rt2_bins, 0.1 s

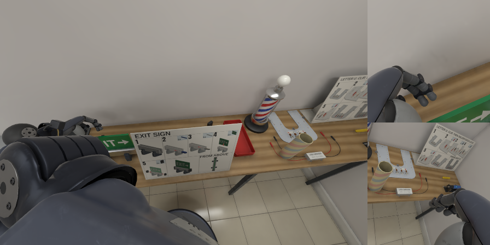R 459 -383 388, 0 0 -100, 100 0 0, 96, tips 15 -12 123, 21 106 124, 4 106 125, -13 107 122, -28 104 102. L 187 540 217, 30 -31 -90, -78 -62 -5, 32, tips 15 -23 124, 24 -70 125, 6 -70 125, -10 -40 66, -22 -39 59. Base. Head 34 52. Camera 112 42 725, 51 34 -79, 56 -83 0

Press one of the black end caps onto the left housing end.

0 128 128 128 128 128 128 0 128 128 128 128 128 128 128 128 128 128 128 128 128 128 128 136 138 127 123 125 130 159 128 129 128 128 128 128 128 128 128 128 128 128 128 128 128 128 128 128 128 128
